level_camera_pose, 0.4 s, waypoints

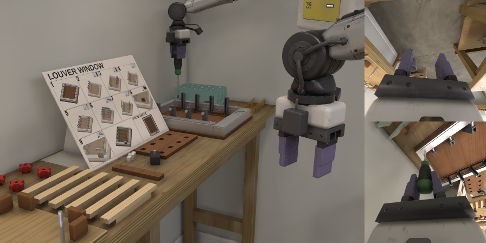R -18 218 1707, 0 100 -1, 64 0 -77, 29. L 198 253 626, 0 100 -1, 66 0 -75, 52. Base. Camera 453, 0 28 96, 100 0 0
R495555677500600499564500423029 L549563407500600499566500425052 B500500500

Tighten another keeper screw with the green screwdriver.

R496555677500600500588500453000 L550563407
